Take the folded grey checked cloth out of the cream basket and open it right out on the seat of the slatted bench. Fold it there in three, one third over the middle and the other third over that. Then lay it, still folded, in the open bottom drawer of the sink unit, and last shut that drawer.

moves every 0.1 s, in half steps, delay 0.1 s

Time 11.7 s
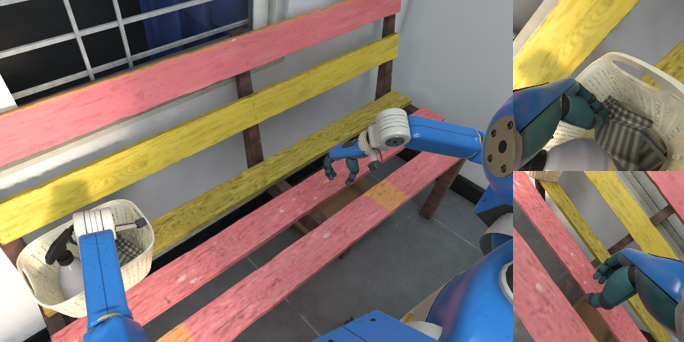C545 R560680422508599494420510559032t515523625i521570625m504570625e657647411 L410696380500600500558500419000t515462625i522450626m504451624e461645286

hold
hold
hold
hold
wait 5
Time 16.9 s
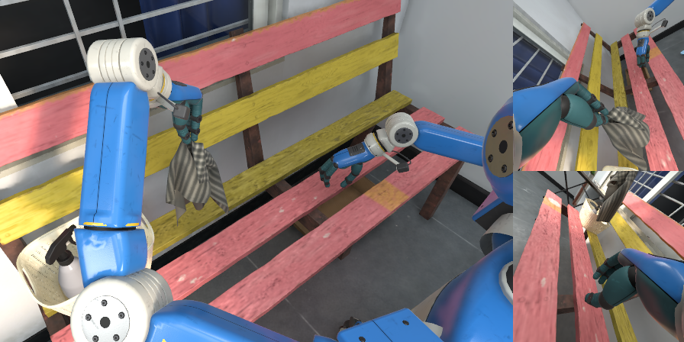C545 R558684422482598499402482494032t515523625i521570625m504570625e668650404 L470614385499600500458500409000t514461625i522450626m504451624e460614299

L524544508499532498500
L522550507500532500500e505526513
L521550505500532500500e506528511
L521550505500532500500e507528514
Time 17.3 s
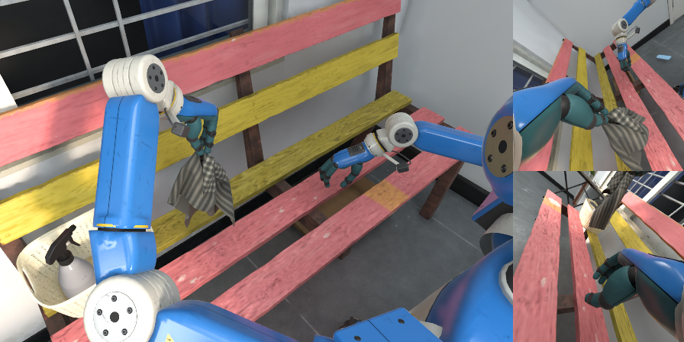C545 R558684422482598499402482494032t515523625i521570625m504570625e668650404 L475622387500600500441500420000t514461625i522450626m504451624e461619302

L520550508500532500500e509526518
L519546506500530500500
L513530502500518500500
hold
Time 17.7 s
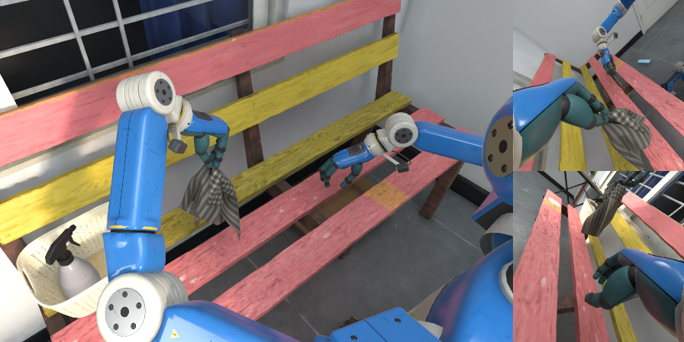C545 R558685422482598499402482494032t515523625i521570625m504570625e668650404 L479634389500600499422499437000t514461625i522450626m504451624e463625305

hold
hold
hold
hold
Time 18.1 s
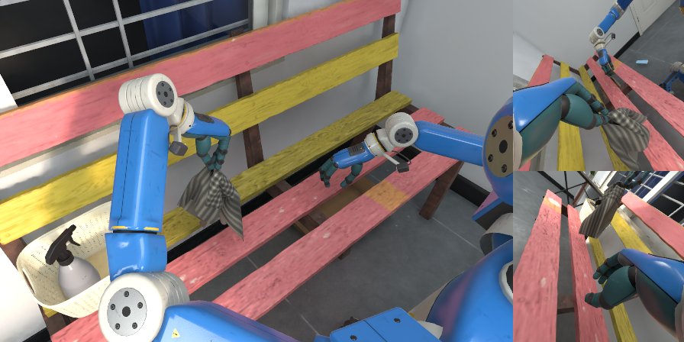C545 R558684422482598499402482494032t515523625i521570625m504570625e668650404 L479635389500600500422499437000t514461625i522450626m504451624e463626306

R499498498 L498496496
R498498496
hold
L499498498
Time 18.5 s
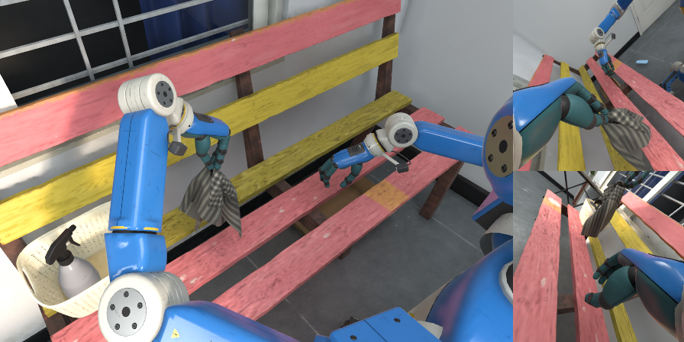C545 R558685422482598499402482494032t515523625i521570625m504570625e668650404 L479634389500600500422500437000t514461625i522450626m504451624e463625306

hold
hold
hold
hold
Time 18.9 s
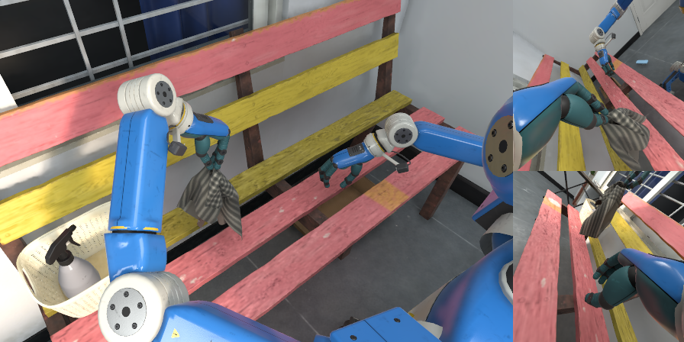C545 R558685422482598499402482494032t515523625i521570625m504570625e668650404 L479635389500600500422500437000t514461625i522450626m504451624e463625306

hold
hold
hold
hold
